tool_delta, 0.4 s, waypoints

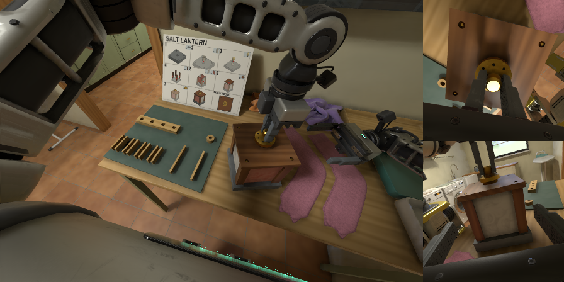R 326 332 253, -100 1 -4, -4 0 100, 110. L 145 275 243, 0 100 0, 5 0 -100, 20. Base. Head 14 52. Camera 474, 0 79 62, 100 0 0

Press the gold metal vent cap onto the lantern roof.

R500500500 L499501507500500500480 B500500500
